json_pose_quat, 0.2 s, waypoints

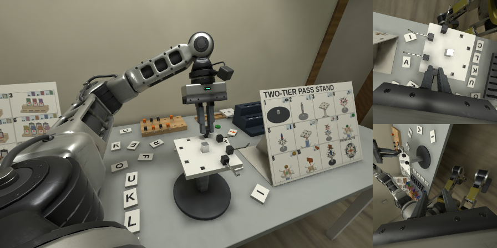R 304 -108 1012, -17 68 -71, 18 -68 -71, 36. L 377 292 946, -15 -31 -94, -90 43 0, 13. Base. Head 48 29. Camera 101 68 1156, 58 65 -49, 74 -67 0
{"right": {"position": [0.304, -0.108, 1.012], "rotation": [0.379, -0.917, -0.117, 0.047], "gripper": 0.036}, "left": {"position": [0.377, 0.292, 0.946], "rotation": [0.147, 0.527, -0.832, 0.094], "gripper": 0.013}, "base": [0.000, 0.000, 0.000], "head": [0.839, 0.507]}

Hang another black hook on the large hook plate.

{"right": {"rotation": [0.380, -0.916, -0.116, 0.046]}, "left": {"position": [0.377, 0.292, 0.939], "gripper": 0.000}}
